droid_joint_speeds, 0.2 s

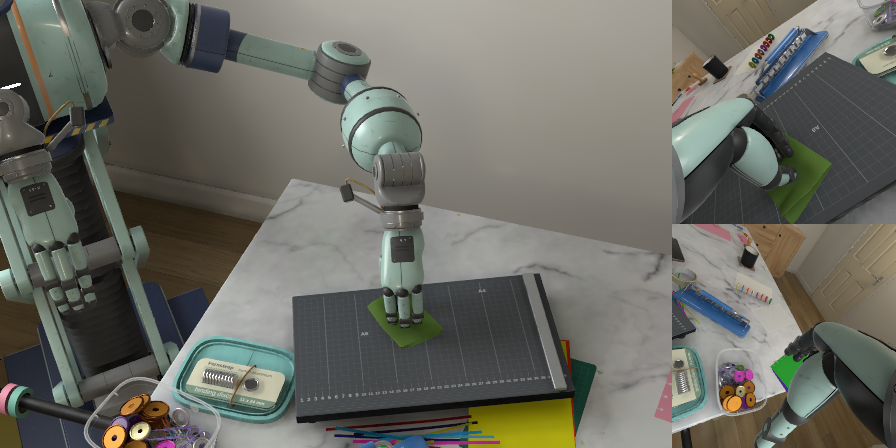R joints 109 20 -87 107 -108 92 -93, 514 10 1047, 0 0 -100, 100 0 0, 96, tips 15 -12 123, 21 106 124, 4 106 125, -13 107 122. L joints 36 63 -31 88 75 -60 -13, 579 437 813, 0 0 -100, -92 40 0, 12, tips 15 -33 125, 21 -60 125, 4 -61 126, -13 -61 121. Torso joints 320. Camera 1459 49 1891, -69 24 -68, 39 92 -8

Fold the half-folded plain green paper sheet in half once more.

[0.00, 0.01, 0.00, 0.02, 0.00, 0.01, 0.01, 0.00, 0.000, 0.000, 0.000, 0.000, 0.000, 0.000, 0.000, 0.000, 0.000, 0.000, 0.000, 0.000, 0.11, 0.06, 0.04, 0.09, 0.03, -0.15, 0.07, 0.79, 0.000, 0.000, 0.000, 0.000, 0.000, 0.000, -0.003, 0.008, -0.001, 0.000, 0.000, 0.000, 0.000]
